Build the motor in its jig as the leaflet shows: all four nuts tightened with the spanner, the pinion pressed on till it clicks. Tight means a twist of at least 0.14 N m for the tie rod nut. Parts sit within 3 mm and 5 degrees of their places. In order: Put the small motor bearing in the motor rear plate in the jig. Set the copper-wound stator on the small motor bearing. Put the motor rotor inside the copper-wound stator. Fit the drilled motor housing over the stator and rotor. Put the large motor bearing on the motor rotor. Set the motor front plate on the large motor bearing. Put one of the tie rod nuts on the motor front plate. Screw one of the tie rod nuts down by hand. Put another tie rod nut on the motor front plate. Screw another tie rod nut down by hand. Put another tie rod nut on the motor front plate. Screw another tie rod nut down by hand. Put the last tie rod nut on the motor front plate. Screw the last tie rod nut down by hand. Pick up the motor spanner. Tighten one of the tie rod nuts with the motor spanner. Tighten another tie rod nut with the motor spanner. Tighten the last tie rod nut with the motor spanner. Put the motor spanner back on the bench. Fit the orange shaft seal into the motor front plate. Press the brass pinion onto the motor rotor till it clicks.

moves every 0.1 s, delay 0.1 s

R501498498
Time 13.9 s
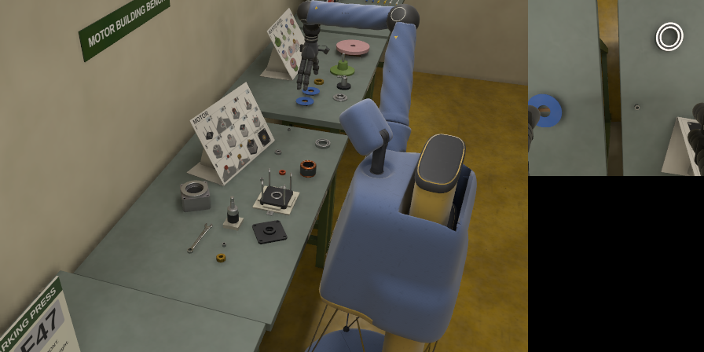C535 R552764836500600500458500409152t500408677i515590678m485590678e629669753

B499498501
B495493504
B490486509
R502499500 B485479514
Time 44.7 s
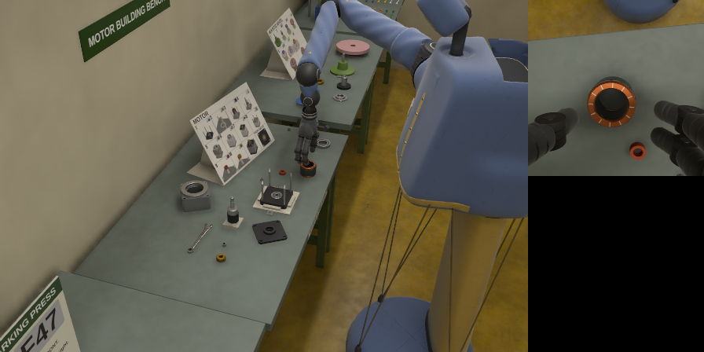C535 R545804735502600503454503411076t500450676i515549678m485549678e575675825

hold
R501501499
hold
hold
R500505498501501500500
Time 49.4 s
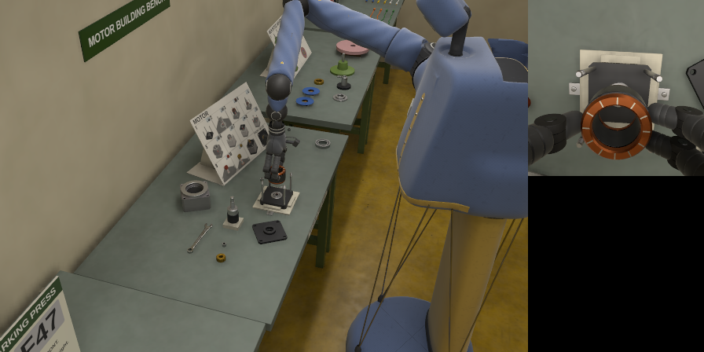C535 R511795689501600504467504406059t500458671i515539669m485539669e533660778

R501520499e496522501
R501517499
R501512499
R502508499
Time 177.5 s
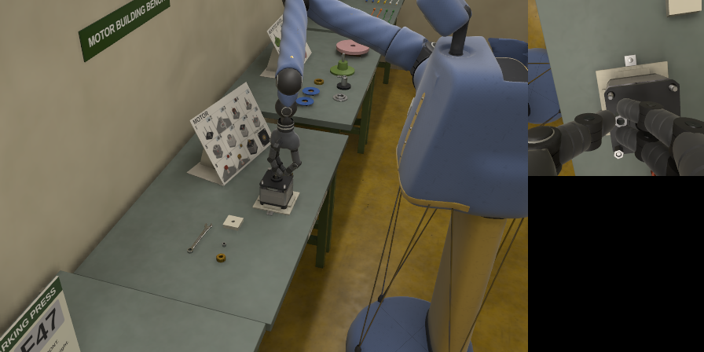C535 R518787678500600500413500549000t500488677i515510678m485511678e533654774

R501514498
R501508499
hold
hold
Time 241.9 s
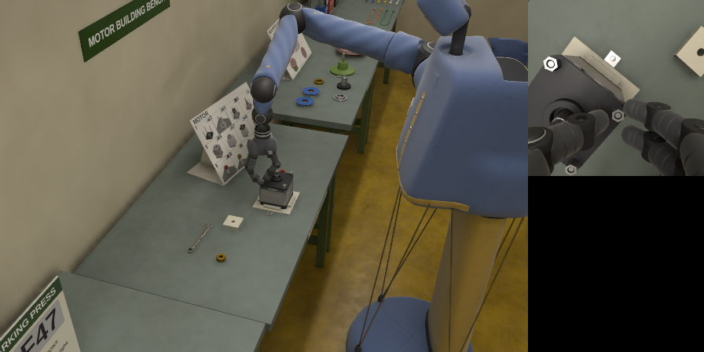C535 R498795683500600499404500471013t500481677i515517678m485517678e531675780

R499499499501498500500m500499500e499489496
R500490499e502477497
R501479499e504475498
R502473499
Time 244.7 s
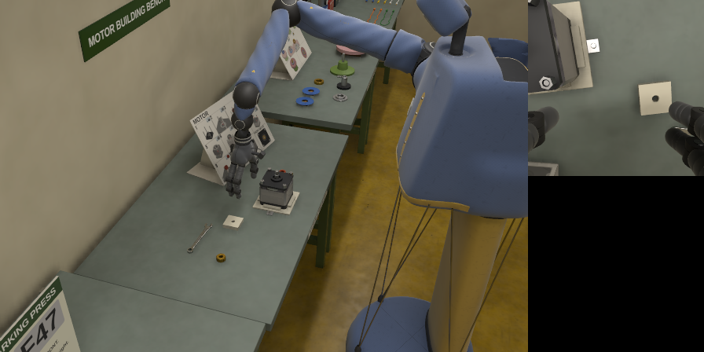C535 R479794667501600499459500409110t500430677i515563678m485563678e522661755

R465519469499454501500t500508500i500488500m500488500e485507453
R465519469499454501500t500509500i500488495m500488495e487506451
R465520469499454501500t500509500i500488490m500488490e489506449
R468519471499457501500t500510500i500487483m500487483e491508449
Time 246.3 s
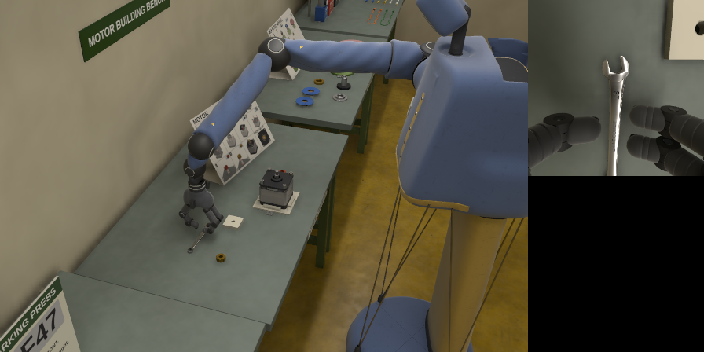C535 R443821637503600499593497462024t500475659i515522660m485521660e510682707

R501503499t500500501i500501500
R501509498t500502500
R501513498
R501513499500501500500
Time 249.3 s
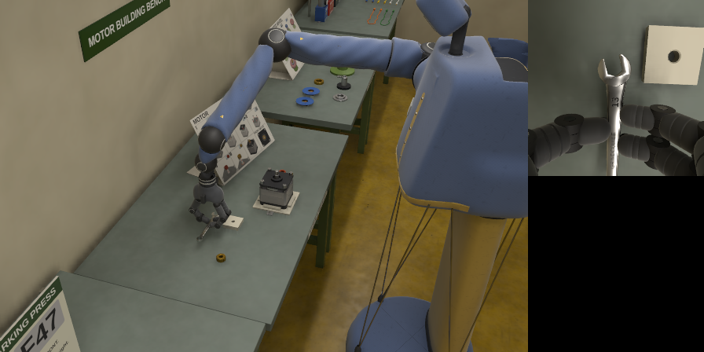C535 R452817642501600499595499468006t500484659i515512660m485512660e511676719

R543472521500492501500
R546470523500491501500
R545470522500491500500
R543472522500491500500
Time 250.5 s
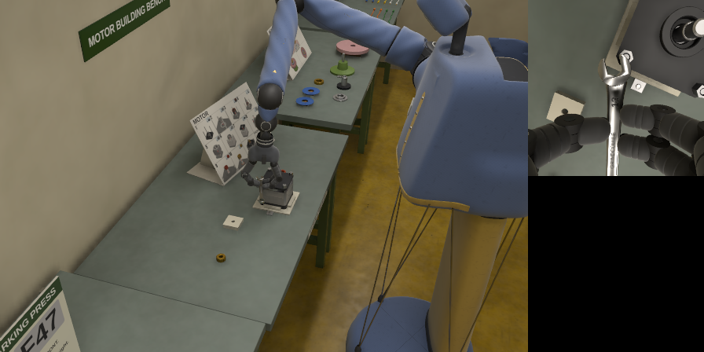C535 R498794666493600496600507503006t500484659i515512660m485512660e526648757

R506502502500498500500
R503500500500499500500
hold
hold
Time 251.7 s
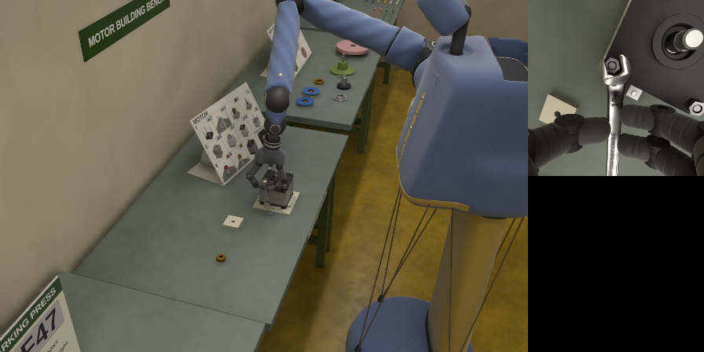C535 R501798668488599496599513507006t500484659i515512660m485512660e527650759

R499500498501500496500
R499501498503500493500e496499490
R500502498504500491500
R500503498503500492500
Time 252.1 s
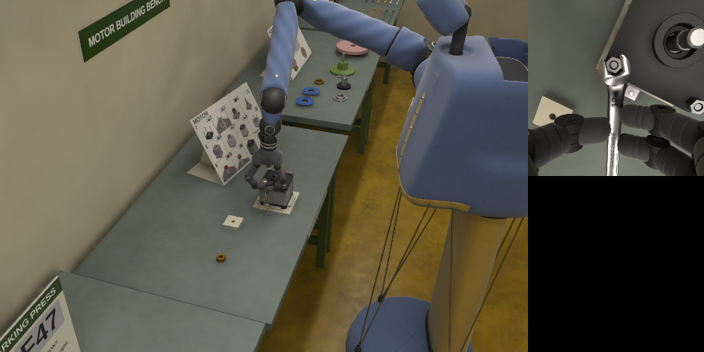C535 R500799667495600498600505507006t500484659i515513660m485512660e526650756

R500503499502500495500
R501501500501500497500
hold
R501499499
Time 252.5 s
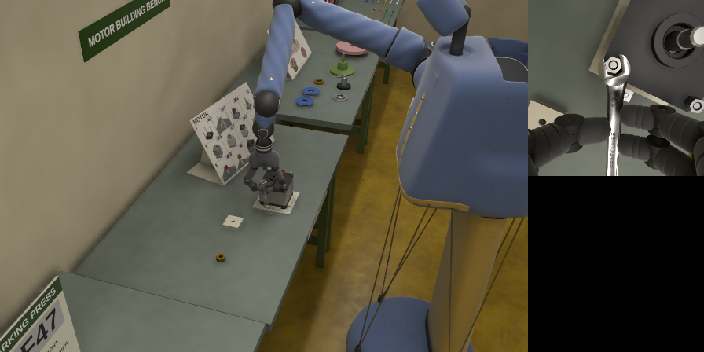C535 R500800667503600500600497506006t500484659i515512660m485512660e524651753

hold
R500499499500502500500
R495499498500511500500
R489499499500522500500
R485499500500532500500e498513505
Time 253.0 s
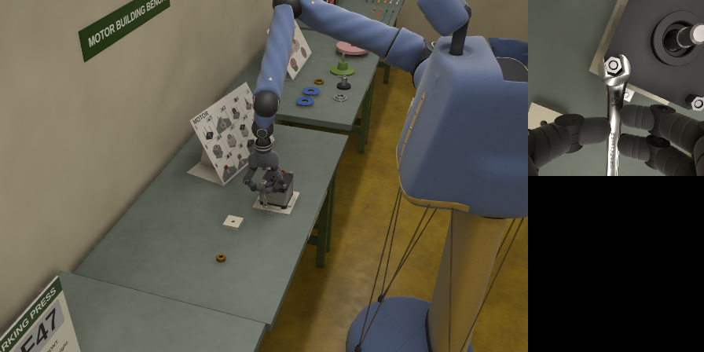C535 R499800667503600500600497500006t500484659i515513660m485512660e524652753

R482498502500537500500e499513508
R482498505500539500500e500515511
R483498508500538501500e501516514
R486498509500533501500e501515512
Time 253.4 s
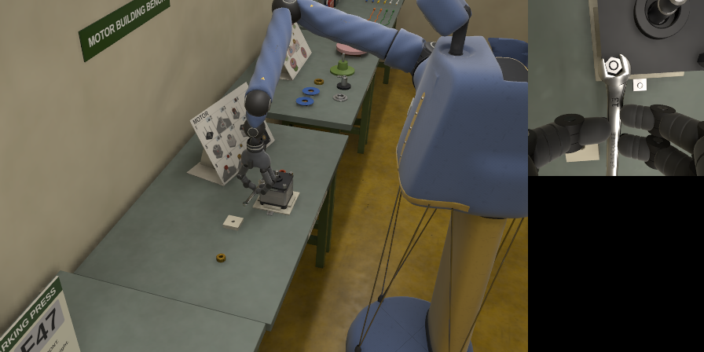C535 R492800668503600499587497450006t500484659i515513660m485512660e523658756

R490499508500526500500e501512510
R494499506500518500500e501508507
R497498503500510501500
R499498501500505501500
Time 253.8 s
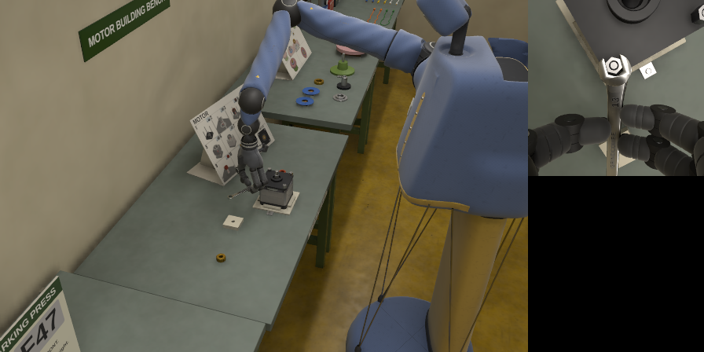C535 R487800672502600498560497420006t500484659i515513660m485513660e524662761

hold
hold
hold
R499499502500506500500
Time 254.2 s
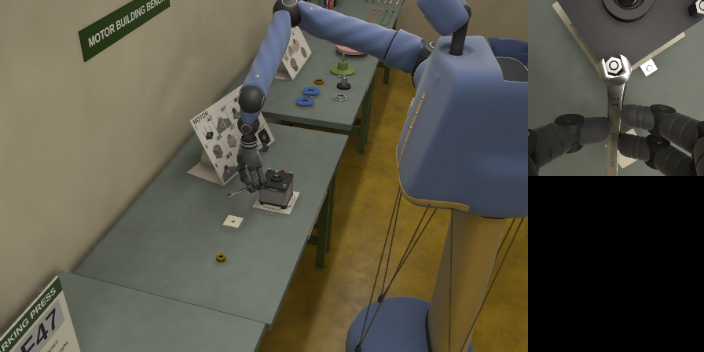C535 R486800672501600498556497418006t500484659i515513660m485512660e524662762

R497499505500513500500
R497498505500513500500
R498499504501509500500
hold
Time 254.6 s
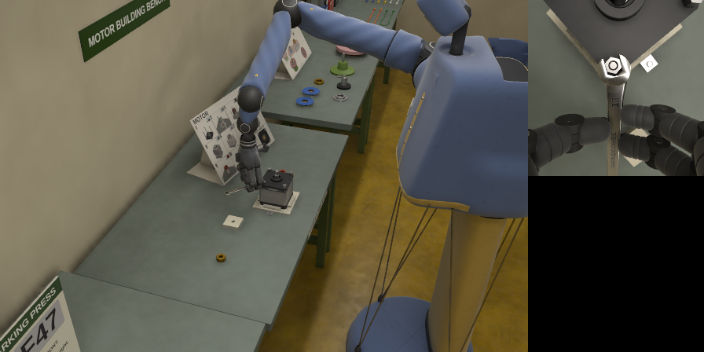C535 R485800674501600497545497411006t500484659i515513660m485513660e525664764

hold
R500498500
hold
hold
R501498498500497500500
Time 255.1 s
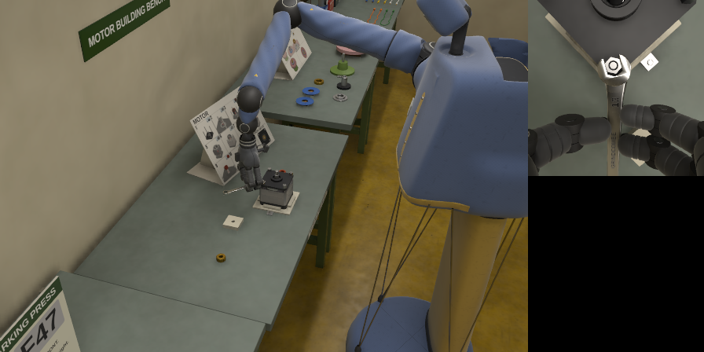C535 R485800674501600498542498409006t500484659i515513660m485513660e525664764

R502498496500494500500
R500498495500495500500
R498498494
R495498493
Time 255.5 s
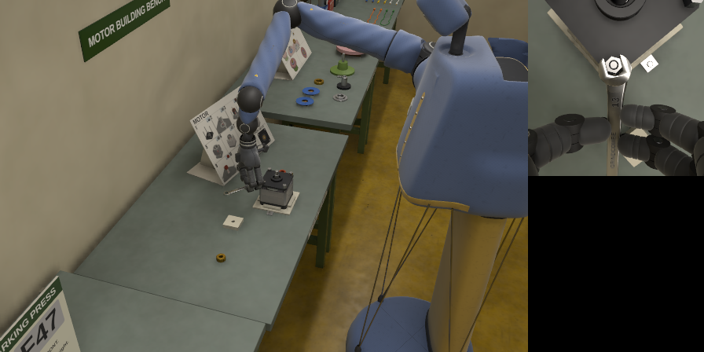C535 R485800673501600498547497412006t500484659i515513660m485513660e524664763

R494496492
R495492492
R498489495500499500500e500493495
R503487497500494501500
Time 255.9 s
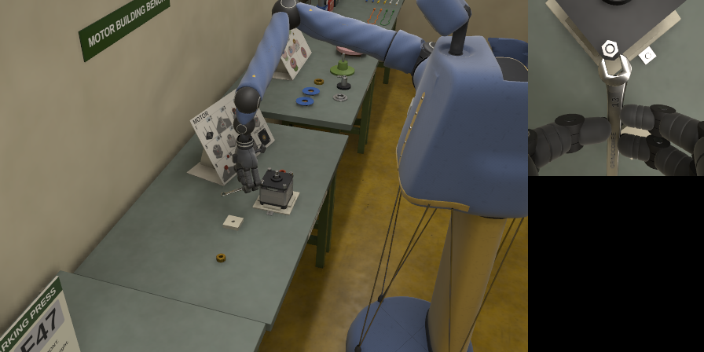C535 R483799671502600498548497412006t500484659i515513660m485513660e523663760

R509488498501488501500
R516488499501481501500
R521489499501474501500
R526487500501467502500e506481500
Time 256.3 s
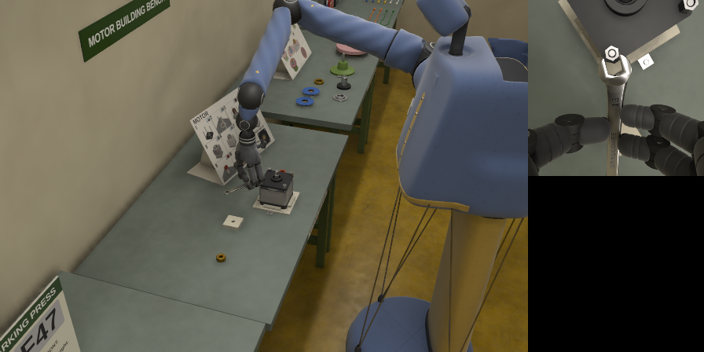C535 R486794670501600499562498421006t500484659i515513660m485513660e525658760

R530487500502462503500e508475501
R534488500501458503500e509477503
R536489499501454503500e510480507
R537492500500452503500e511483511
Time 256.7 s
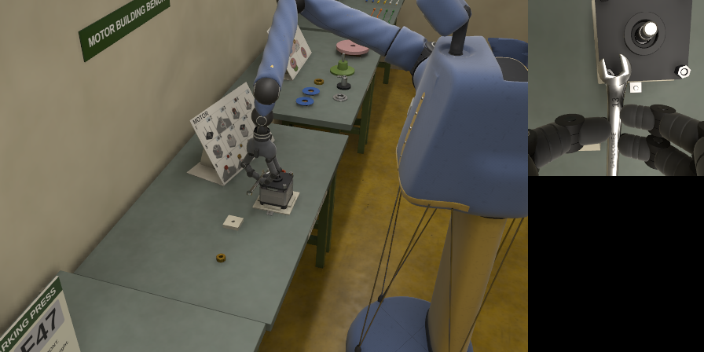C535 R498790670497600500594503466006t500484659i515513660m485513660e528648760

R537495501499452503500e511488512
R536497500499454502500e510491515
R534500500499457502500e508497514
R531503501499460502500e507500515
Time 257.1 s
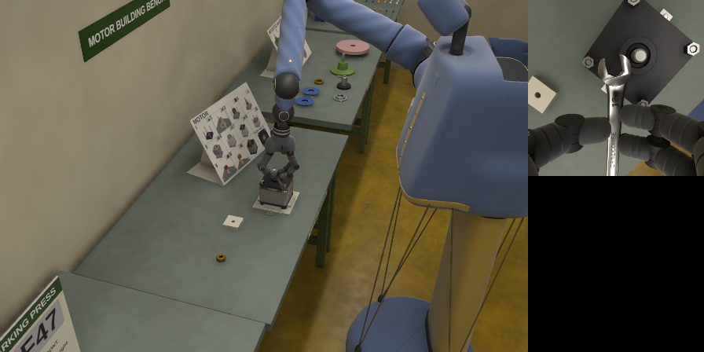C535 R513787671494600496593507535006t500484659i515513660m485513660e532641764

R528505500498464501500e505504514
R524508499498469500500e503508512
R521510500498472500500e502510511
R518511500499476500500
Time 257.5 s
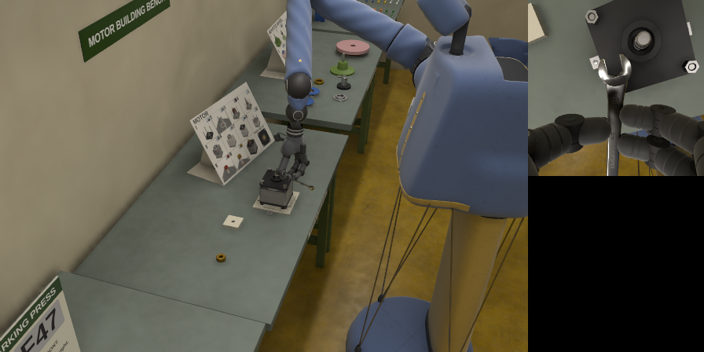C535 R525790671495599490562511578006t500484659i515513660m485513660e534642768

R515509499499481500500
R512509499499486500500
R509507499499490500500
R505504499
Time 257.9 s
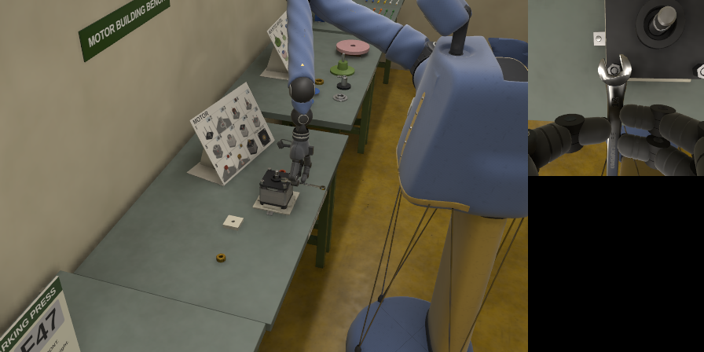C535 R532795672498599487536512592006t500484659i515513660m485513660e534645770

R502500499500498500500
hold
hold
R501499499
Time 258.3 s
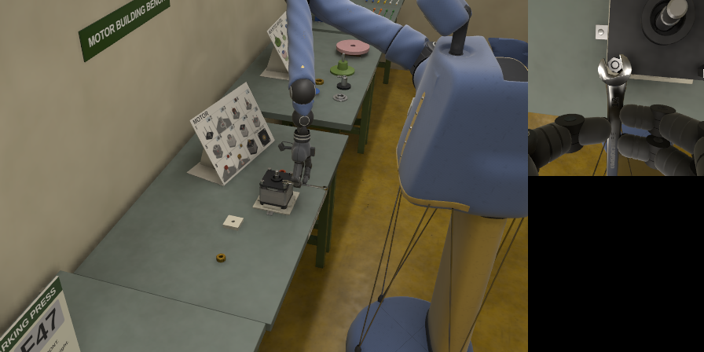C535 R533796672499599487531513594006t500484659i515513660m485513660e533647770

R501501499500501499500
R501502500501501498500
R501503500501500499500
R501503499
R501502498
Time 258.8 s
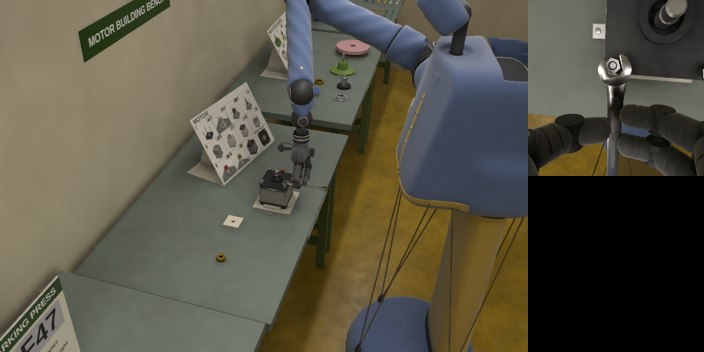C535 R533797672501599488532512594006t500484659i515513660m485513660e533647770

R501500498
R501499497502500500500
R501500496505500500500
R501501496508500500500
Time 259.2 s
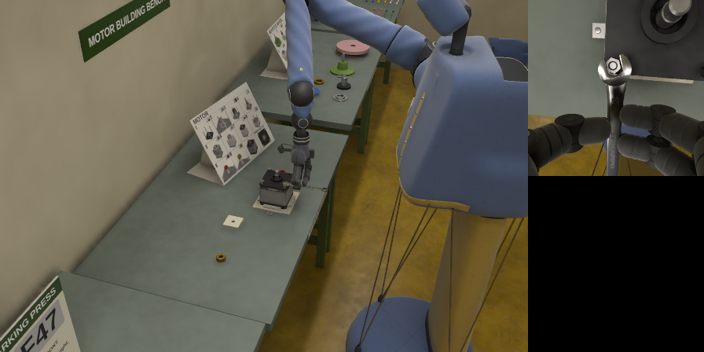C535 R533798672501599489532511594006t500484659i515513660m485513660e532648768

R501502497510500499500
R501502498509500499500e490492468
R500503498506500500500
R501501499503500500500
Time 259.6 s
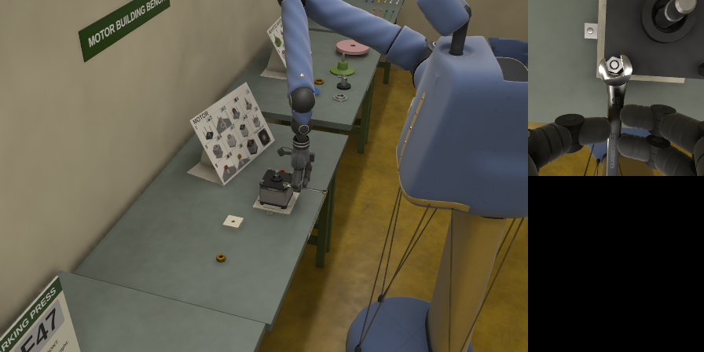C535 R533799671502600501532499595006t500484659i515513660m485513660e527645755

hold
Rt500511493i500491496
hold
R500499498501501500500
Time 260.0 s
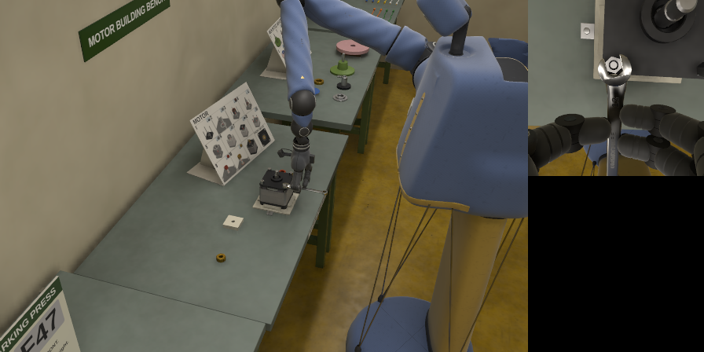C535 R533800671502600503532497595006t500484659i515513660m485513660e526644752

R499499493500511500500
R497499488500523500500
R493499484500532500500e495509496
R490499482500537500500e495509495
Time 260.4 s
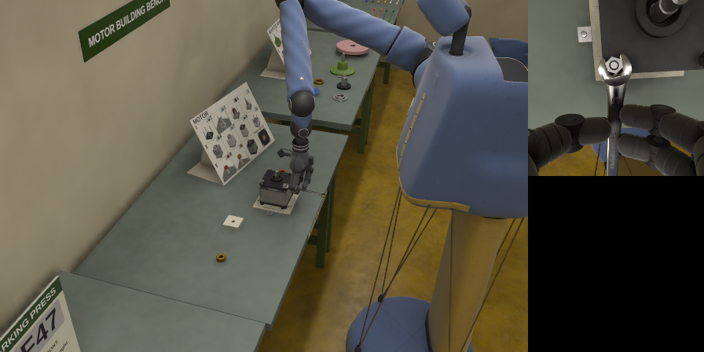C535 R532800669502600503547496588006t500484659i515513660m485513660e525646751

R488499483500539500500e495512499
R486499486500538500500e496513502
R486499489500533500500e497511504
R488499492500527500500e498510505
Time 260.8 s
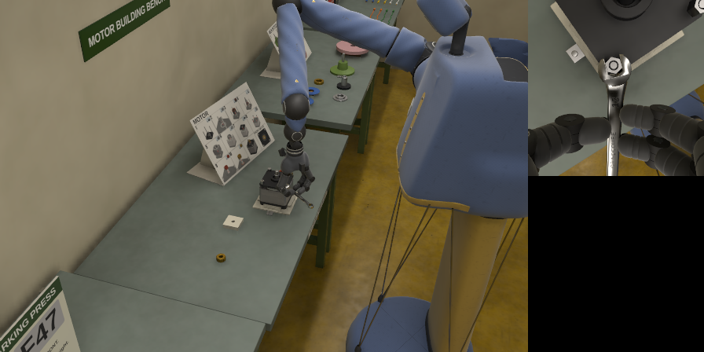C535 R527800663504600502587496550006t500484659i515513660m485513660e523650748

R492499495499518501500e500506505
R494499496499511501500e500505505
hold
R499499498500501500500
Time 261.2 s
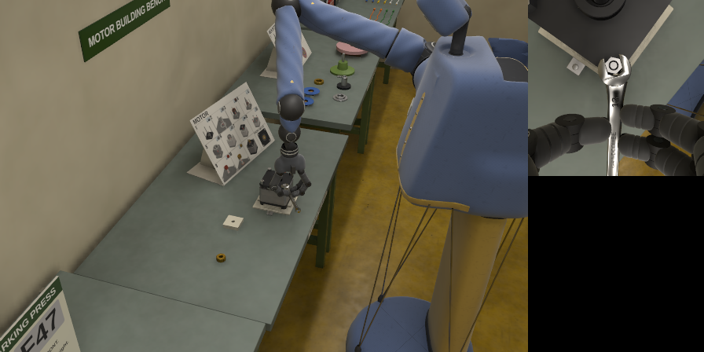C535 R523800661504600500598496522006t500484659i515513660m485513660e523652749

hold
hold
R502499499500496501500
R504499499500493501500
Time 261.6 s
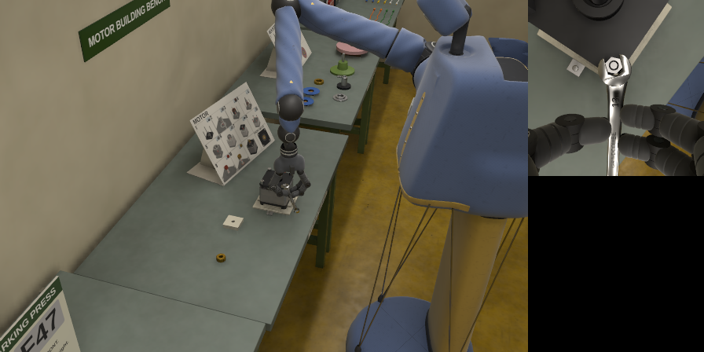C535 R523800661504600501598496520006t500484659i515513660m485513660e522652749

R504499497
R505498495499497500500
R506497492
R506496490500499500500
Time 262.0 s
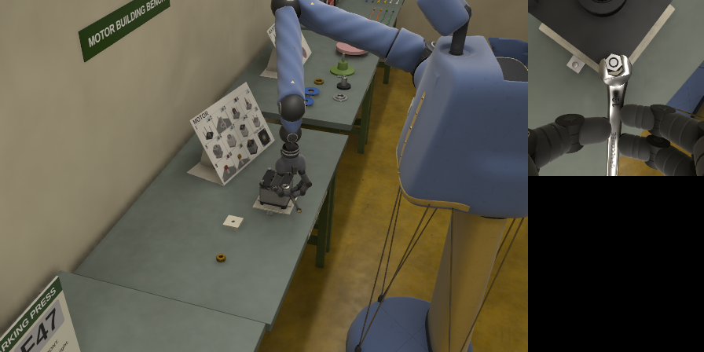C535 R524800660503600501596497526006t500484659i515513661m485513660e522652748

R505493491
R504489494500499500500
R504487499500495500500
R503487504500490501500
